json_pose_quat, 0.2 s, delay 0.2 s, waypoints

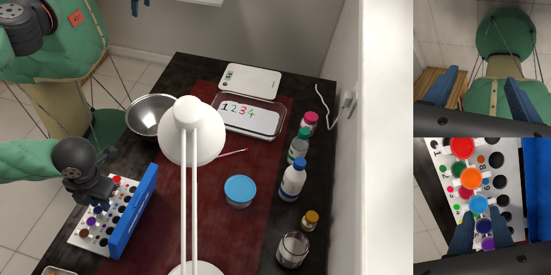R 481 -654 69, -1 0 -100, 99 -10 -1, 23. L 365 52 233, -26 16 -95, -28 -95 -8, 66. Camera 840 -979 804, -14 63 -76, 98 21 -1
{"right": {"position": [0.481, -0.654, 0.069], "rotation": [0.002, -0.743, -0.670, 0.002], "gripper": 0.023}, "left": {"position": [0.365, 0.052, 0.233], "rotation": [0.062, -0.979, 0.137, 0.140], "gripper": 0.066}}

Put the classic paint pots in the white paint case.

{"right": {"position": [0.481, -0.652, 0.070], "gripper": 0.000}, "left": {"position": [0.365, 0.053, 0.233]}}
